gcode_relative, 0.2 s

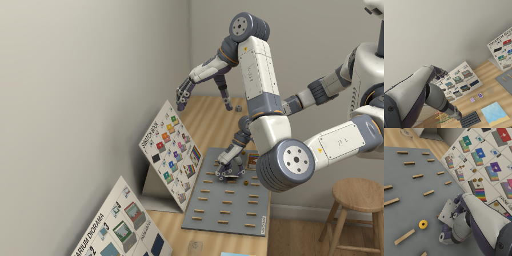R 509 -284 18, -15 9 -98, 86 50 -9, 25, tips 16 19 107, 16 75 108, 6 44 69, -10 40 62, -21 39 56. L 519 248 548, 0 0 -100, -100 0 0, 96, tips 15 12 123, 21 -106 124, 4 -106 125, -13 -107 122, -28 -104 102. Base. Camera 329 1364 1015, 18 -89 -42, -98 -19 -2

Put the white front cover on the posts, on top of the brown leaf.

T1 G91 G1 X0.9 Y-1.2 Z3.9 A1.1 B-2.2 C0.1 S34.8
T1 M100 (thumb) 0.0 -2.1 2.9
T1 M100 (index) -0.5 3.6 3.9
T1 M100 (middle) 0.0 -0.1 5.3
T1 M100 (ring) 0.1 -0.3 1.0
T1 M100 (little) 0.1 0.5 1.3
